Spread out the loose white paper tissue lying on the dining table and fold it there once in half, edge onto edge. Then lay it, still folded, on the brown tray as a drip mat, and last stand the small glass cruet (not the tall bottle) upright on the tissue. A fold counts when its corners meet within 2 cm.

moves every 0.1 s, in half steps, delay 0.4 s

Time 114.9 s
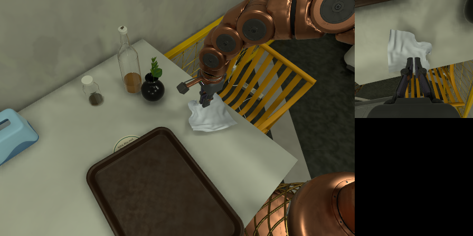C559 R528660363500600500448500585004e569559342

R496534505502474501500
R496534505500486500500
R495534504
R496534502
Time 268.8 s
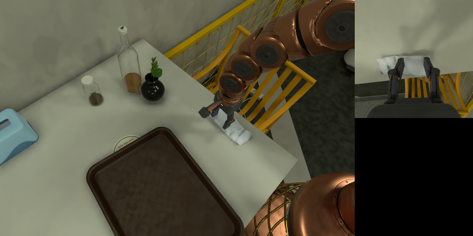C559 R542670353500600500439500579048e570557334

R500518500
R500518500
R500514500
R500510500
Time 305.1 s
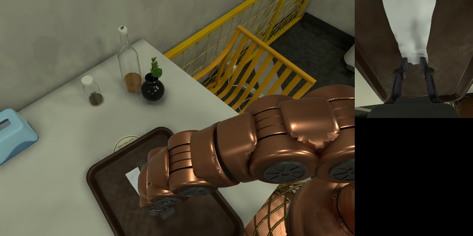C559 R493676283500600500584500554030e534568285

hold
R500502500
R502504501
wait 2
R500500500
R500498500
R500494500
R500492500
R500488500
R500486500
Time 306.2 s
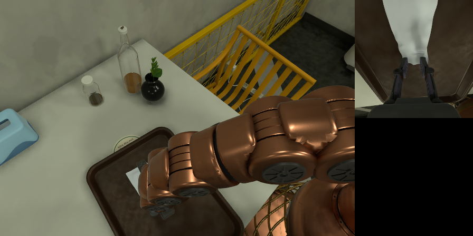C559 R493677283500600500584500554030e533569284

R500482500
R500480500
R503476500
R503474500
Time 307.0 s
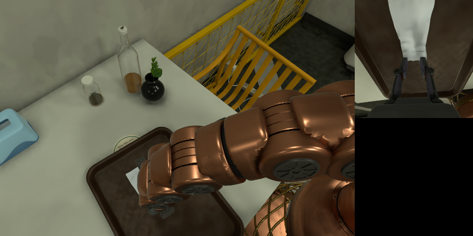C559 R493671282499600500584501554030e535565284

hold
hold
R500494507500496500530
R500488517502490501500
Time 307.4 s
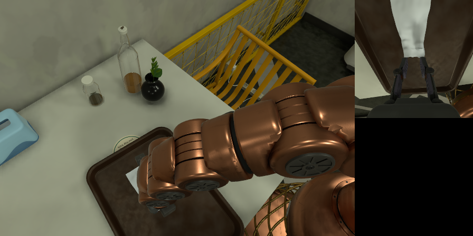C559 R494666283500600500584500554030e537562285

R497482528503482502500
R496480536506474505500
R495486541507470507500
R495492541507468507500e515496531
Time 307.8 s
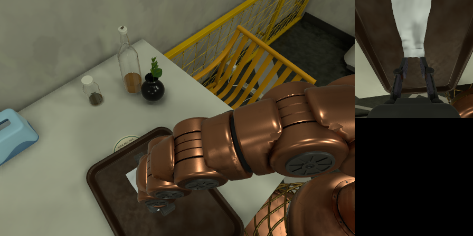C559 R493665284500600500583500556030e537562285

R492498541506470509500
R494500540506470509500
R494498540507468507500
R493498537507468507500
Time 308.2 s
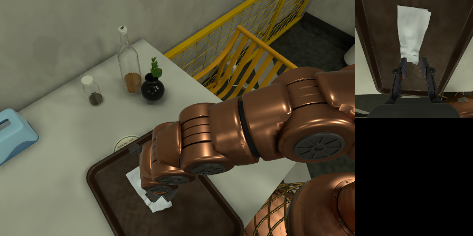C559 R492662291495600503571501571037e540559289

R492500536507470510500
R494500533506472509500
R495500524505478506500
R496500516504486505500
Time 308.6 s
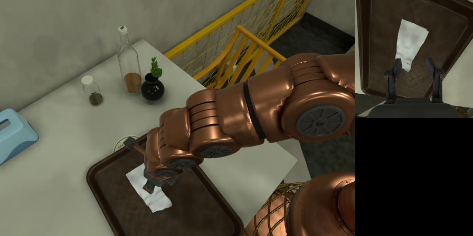C559 R490662300488599506552501585060e542559295

R497500508
hold
hold
hold
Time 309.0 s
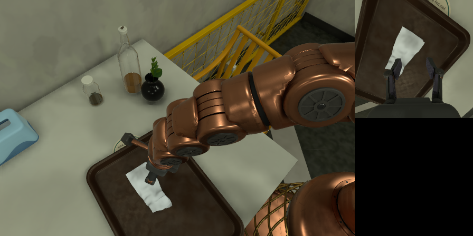C559 R489662306481598507536500593060e545559300

R497498508500502503526
R490494517502502504500
R480488535506504509500
R469486549507506515500
R463484565509508519500
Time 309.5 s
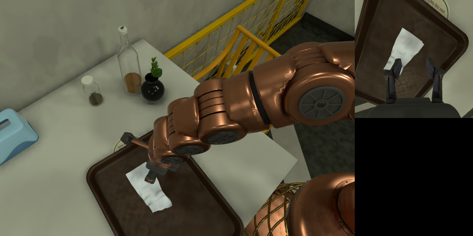C559 R489662306481598507535500594060e545559301

R457484570509508521500
R454486571511508523500
R454490571511508523500
R450490570511510523500
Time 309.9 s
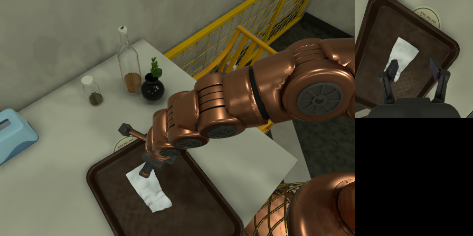C559 R485660313475596511538500593080e545559303

R449494571511510523500
R447498573511508523500
R450502573512508521500
R449504571512510521500
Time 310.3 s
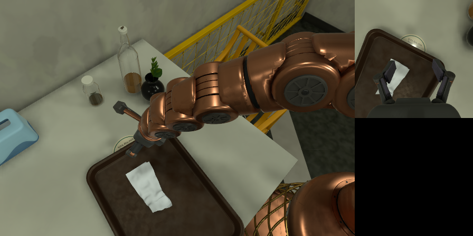C559 R475657328462590519543500590086e544561308

R448506569513508519500
R450512570512508518500
R449512567512508518500
R453510562510508517500
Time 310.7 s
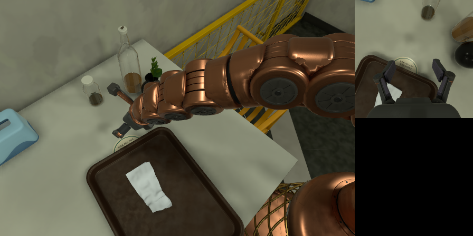C559 R464657343451583528549500587086e539567312

R461516551509508514500
R470508535506504512500
R480504520504502508500
R492502511
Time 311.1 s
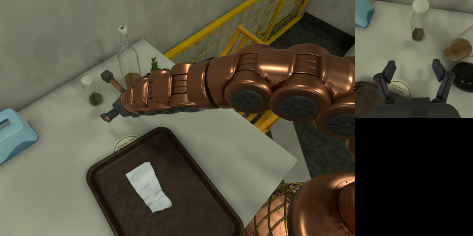C559 R453659358444574537555499584086e532576315

R498502506502500504500
hold
hold
hold
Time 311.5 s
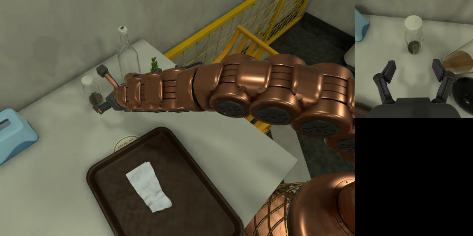C559 R446661365440568542558500582086e528583318

hold
R493502503
R487506508
R476510512
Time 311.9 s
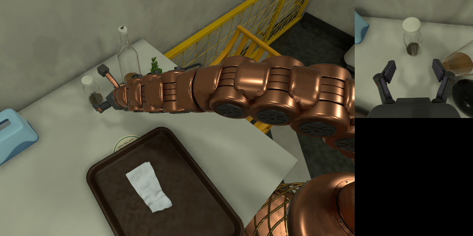C559 R446661366439567543558500582086e529584318

R469510519
R465514524
R468518524
R465512524
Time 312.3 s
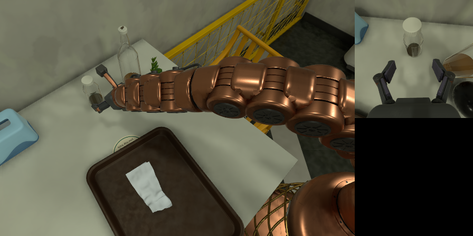C559 R444663367439567543558500582086e528586319

R467512525
R467512528
R469510527
R474506523
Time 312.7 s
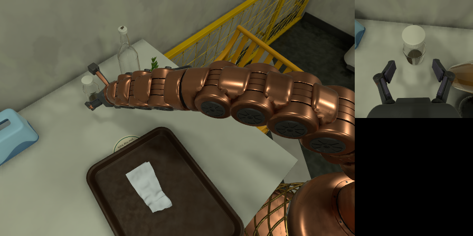C559 R436666371439567542558500582086e523593323

R483504517e488526503
R493500507e491512499
Re497504498
R499500502
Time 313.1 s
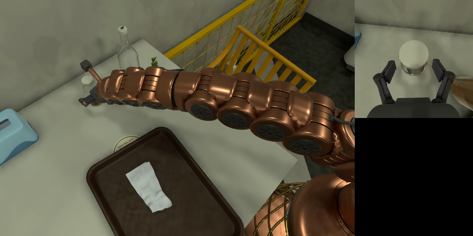C559 R430669377440568542558500582086e519602327

hold
R500500500
R502498501500500500460
R503498502500500500460
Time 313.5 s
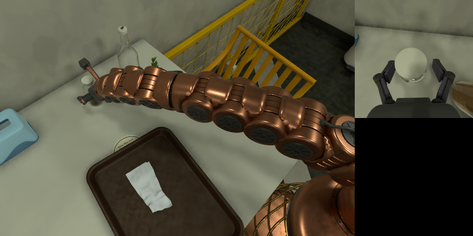C559 R428668379439567543558500582086e518606328

R502500504500500500460
R500498503500500500462
hold
hold
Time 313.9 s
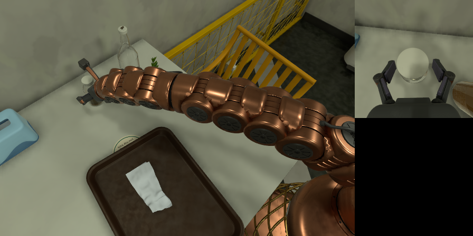C559 R428669378439567543558500582084e518606328

hold
hold
R501498498
R501494498
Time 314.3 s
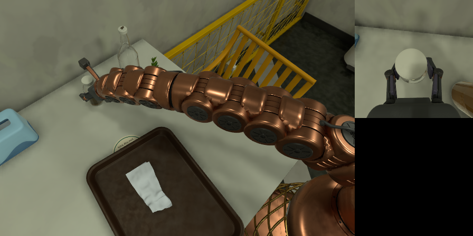C559 R428668379439567543558500582053e518606328

R501488498
R501482498
R501476498
R502470497
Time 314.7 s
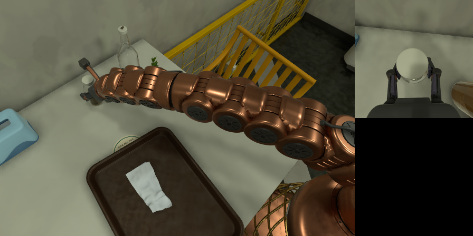C559 R428668379439567543558500582052e518606328

R505466494
R508462486500498500500
R511460474
R517460463498496499500
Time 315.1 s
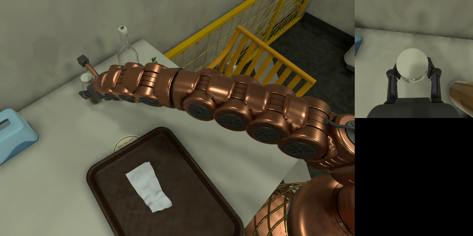C559 R428664378439567543558500582052e519603328

R519470457498494499500
R523482455500494497500
R524492456500494497500
R527492455498494499500
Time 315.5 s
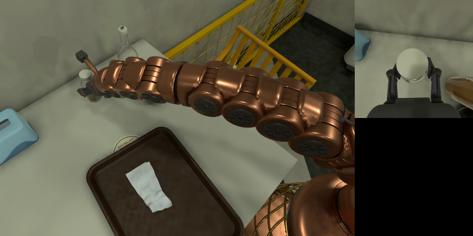C559 R430657374438567542557500582052e521595326

R527496455498494499500
R527500453498492499500
R526496454498492499500
R530500455500492497500
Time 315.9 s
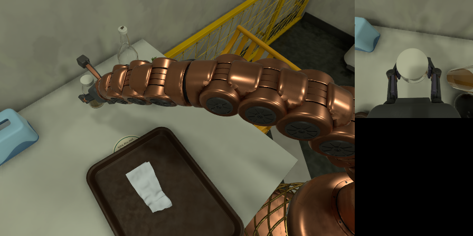C559 R435652365436566540553500585052e525585320

R531500453500492497500
R531496453498492499500
R531498453498492499500
R531500451498492499500
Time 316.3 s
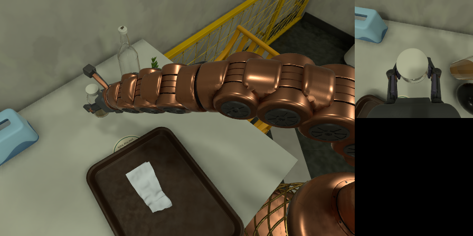C559 R441652355435567536548500587052e529578314

R531496451498492499500
R533502450498494499500
R531502451498492499500
R532502452500492497500
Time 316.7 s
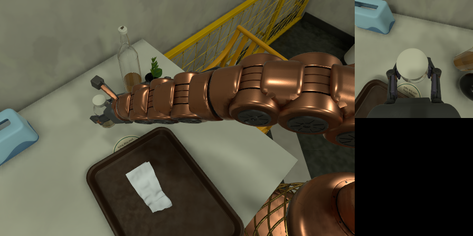C559 R448652345433566532543500590052e533573308

R531500451500492497500
R529502449498492499500
R531502451498492499500
R532500452500492500500
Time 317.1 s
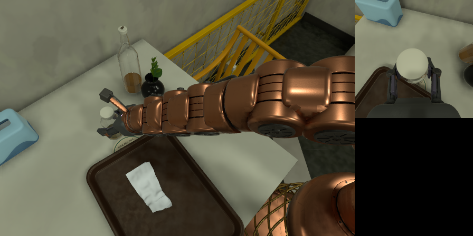C559 R455652335431567528538500592052e538569300

R535502449498492499500
R532502449498492499500
R533502450500492497500
R534504453500492497500
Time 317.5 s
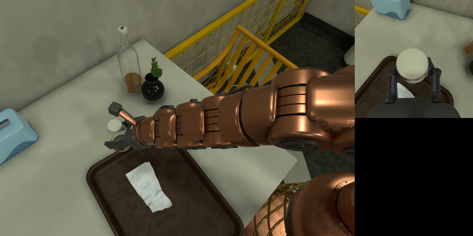C559 R461651325430567525533500594052e542565294

R531502453498492499500
R531506453498492499500
R532508456500492500500e515498466
R527506463500492500500e514498471
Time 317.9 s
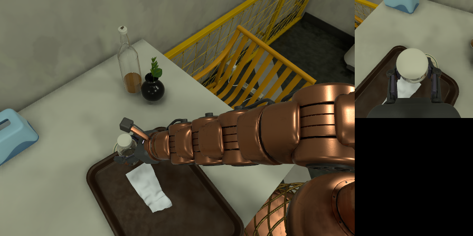C559 R469652315429567521528500596052e547563286

R522506466498492499500e511498478
R519510474500494497500e509502484
R515518479e502510484
R513524482500498500500e497516483
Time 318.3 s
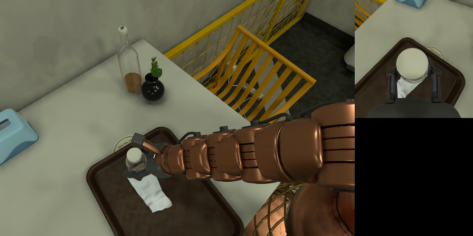C559 R476653305427566517522500597052e552562279

R511524488e493518485
R507518493500498500500e495514489
R504512495
R502506497
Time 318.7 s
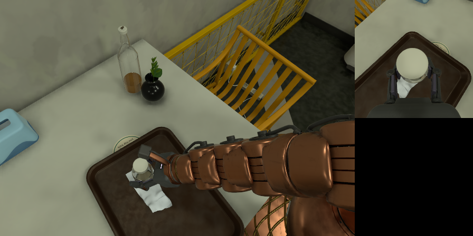C559 R479656300427567514519500598052e553562274

hold
R503502500
hold
hold
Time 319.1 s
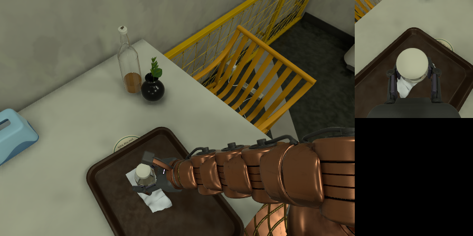C559 R480659298427567513518500598052e552566271

hold
R502502501
R502506501
R502510501
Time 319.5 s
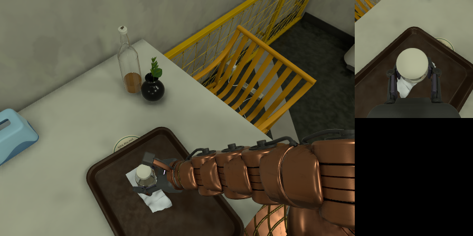C559 R481660298427567513518500598052e552566271

R500514500
R500516500
R502516501
R502516501
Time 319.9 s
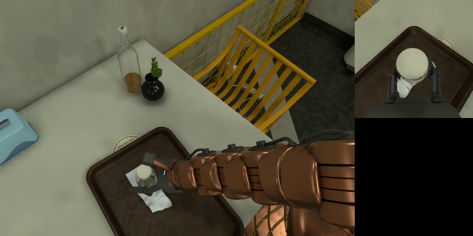C559 R481661298427567513518500598052e552567271

R500514500
R500512500
R503508500
hold
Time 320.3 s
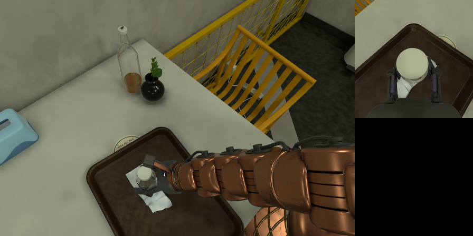C559 R481664298427567514518500598052e550569270

hold
hold
R500500500
R500502500
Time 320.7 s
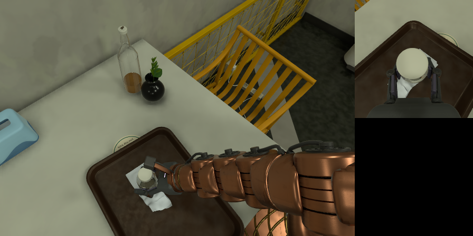C559 R481667298427567513518500598052e549572270

R500502500
R502502501
hold
hold
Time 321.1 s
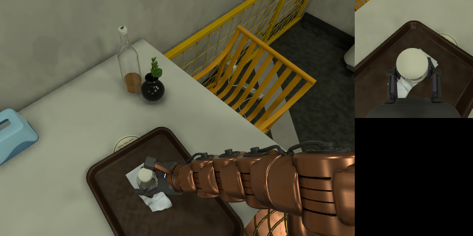C559 R481667298427567513518500598052e549572270

hold
R500500500
R500502500
hold
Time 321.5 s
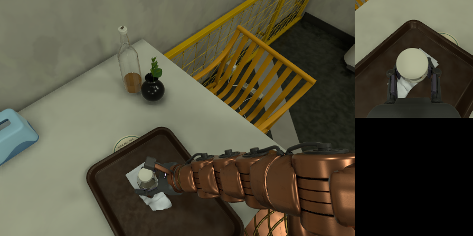C559 R481667298427567513518500598052e549573270

hold
hold
hold
R500502500500500500530
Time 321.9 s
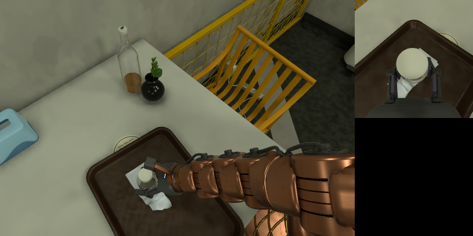C559 R481667298427567513518500598052e549573270

hold
hold
hold
hold
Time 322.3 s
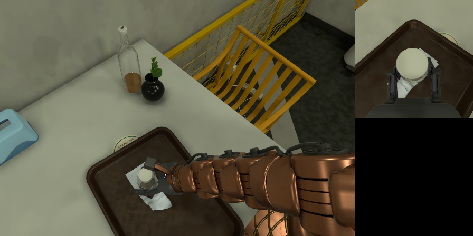C559 R481667298427567513518500598052e549573270

hold
hold
hold
hold
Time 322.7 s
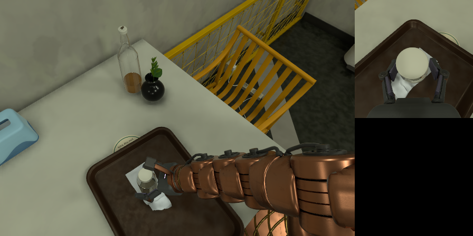C559 R481668298427567513518500598077e549573269

R500498500
hold
R500496500
hold
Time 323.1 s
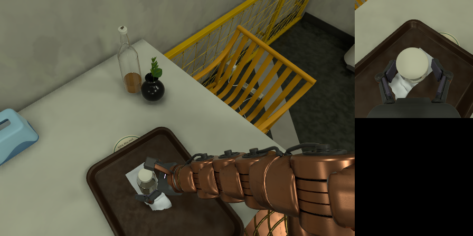C559 R481668298427567513518500598082e549573269

hold
hold
R504496501498500499508
R508492499
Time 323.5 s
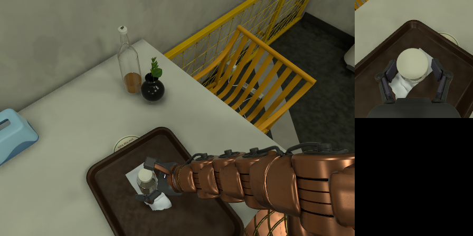C559 R481667298427567513518500598082e549573269

R517486497500500497500
R524482495499500494500
R529474494499500492500
R533470492497500488500
R536466491497500483500
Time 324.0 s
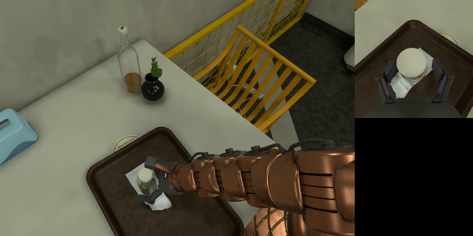C559 R482666298427567513518501598087e550571270

R535466493497498480500
R533470495496498478500
R532470501495500476500
R531468505495498476500
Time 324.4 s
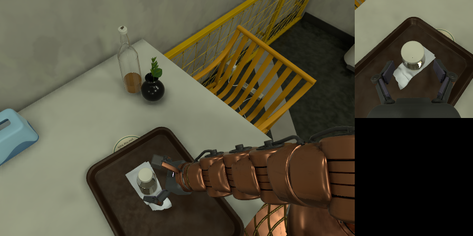C559 R488661297431572512518500598090e555563272

R535470510496498475500
R535470513498498476500
R534470515496496478500
R536472518496496478500
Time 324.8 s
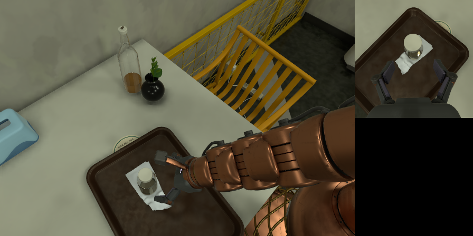C559 R496655296442581510518500598090e563552282

R536474521498498476500
R534476522496498478500
R528478523497498480500
R522486518498498486500
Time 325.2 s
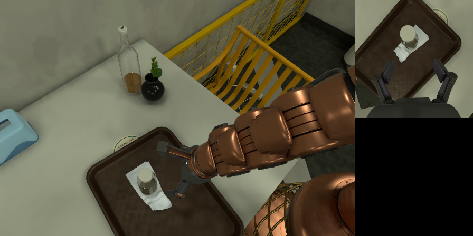C559 R503648298456589507515500599090e569545294

R512492511500500490500
R505498506
R500498503
hold
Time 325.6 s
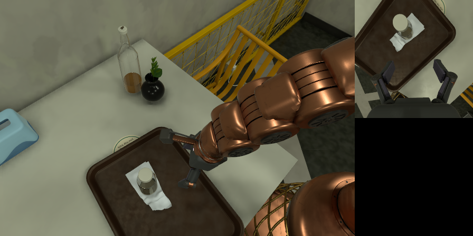C559 R510643303469595503513501599090e574542304

hold
hold
hold
hold
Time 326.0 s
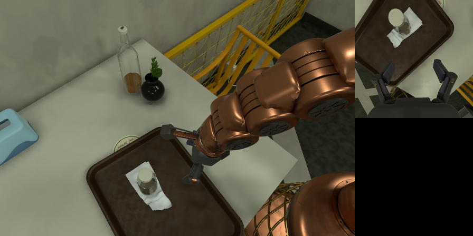C559 R512642304473596503513500599090e574542305

hold
hold
hold
hold
